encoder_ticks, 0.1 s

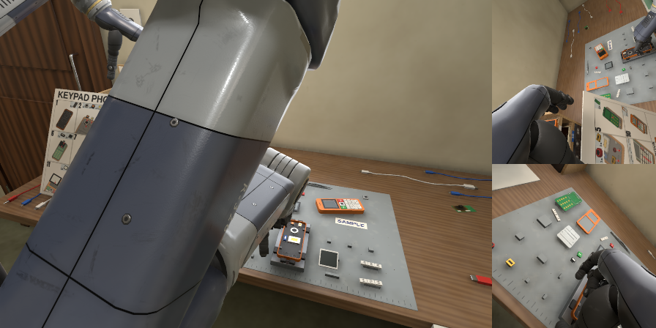R joints 18 -40 -10 118 9 -46 -28, 277 -157 880, -4 -1 -100, 98 20 -4, 42, tips 15 7 120, 15 84 119, 6 43 74, -10 40 66, -22 39 59. L joints 62 61 -63 106 86 -90 -29, 429 196 1153, 0 0 -100, -42 91 0, 96, tips 15 12 123, 21 -106 124, 4 -106 125, -13 -107 122, -28 -104 102. Torso joints 731. Base. Camera -141 -245 1294, 83 25 -49, 29 -96 1
2247,1593,1929,3385,2150,1526,1735,42,15,7,120,15,84,119,6,43,74,-10,40,66,-22,39,59,2756,2738,1336,3260,3022,1026,1714,96,15,12,123,21,-106,124,4,-106,125,-13,-107,122,-28,-104,102,731,0,0,2048

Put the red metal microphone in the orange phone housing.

2205,1605,1869,3365,2133,1531,1716,27,16,18,106,16,73,108,6,43,74,-10,40,65,-22,39,60,2756,2738,1336,3259,3022,1026,1714,96,15,12,123,21,-106,124,4,-106,125,-13,-107,122,-28,-104,102,731,0,0,2048
